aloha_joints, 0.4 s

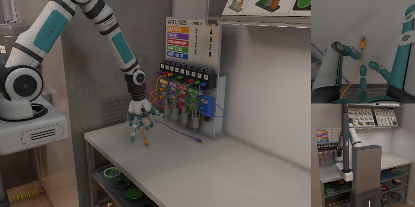R joints -5 31 119 1 20 -103, 550 48 81, 16 2 -99, -30 95 -3, 28, tips 0 -22 133, 113 -37 129, 13 18 132, -13 18 133, -113 -37 129. Torso joints 764. Base. Camera -90 -938 594, 55 77 -32, 81 -59 0
[-0.091, 0.547, 2.077, 0.025, 0.356, -1.806, 0.18, 0.000, -0.022, 0.133, 0.113, -0.037, 0.129, 0.013, 0.018, 0.132, -0.013, 0.018, 0.133, -0.113, -0.037, 0.129, 0.764, 0.000, 0.000, 0.000]

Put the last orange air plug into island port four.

[-0.081, 0.603, 1.981, 0.015, 0.491, -2.302, 0.18, 0.000, -0.022, 0.133, 0.113, -0.036, 0.129, 0.013, 0.018, 0.133, -0.013, 0.018, 0.132, -0.113, -0.037, 0.130, 0.764, 0.000, 0.000, 0.000]
